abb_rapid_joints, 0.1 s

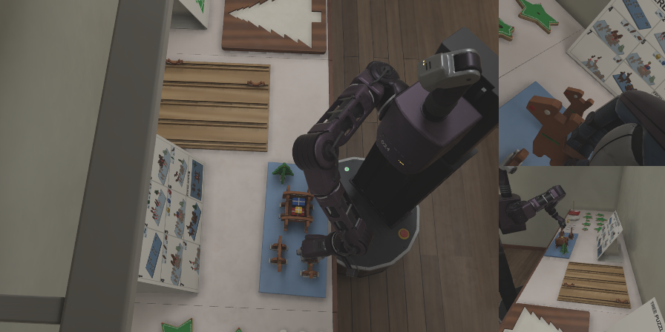R joints 109 -10 -125 98 80 -81 146, 457 72 112, 3 -1 -100, 78 -63 3, 4, tips 13 31 104, 20 47 106, 6 48 105, -8 35 48, -18 35 43. Torso joints 655. Base. Camera 757 178 1485, -22 -29 -93, -80 60 0
MoveAbsJ [108.5,-10.0,-125.4,97.6,79.9,-80.8,146.5], vmax, fine, tool0;
g_MoveTo 4.3;
Set_thumb [12.7,30.6,104.5];
Set_index [20.4,47.3,105.7];
Set_middle [5.5,47.8,104.7];
Set_ring [-8.1,35.3,47.9];
Set_little [-17.9,34.8,43.4];
Set_torso [654.8];
Set_base [0.0,0.0,0.0];

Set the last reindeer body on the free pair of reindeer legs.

MoveAbsJ [106.6,-15.2,-126.7,90.5,83.3,-80.7,146.9], vmax, fine, tool0;
g_MoveTo 0.0;
Set_thumb [12.7,33.6,103.5];
Set_index [19.5,45.3,104.7];
Set_middle [4.7,45.8,103.7];
Set_ring [-8.1,35.1,49.1];
Set_little [-17.8,34.2,44.5];
Set_base [0.1,0.0,0.0];
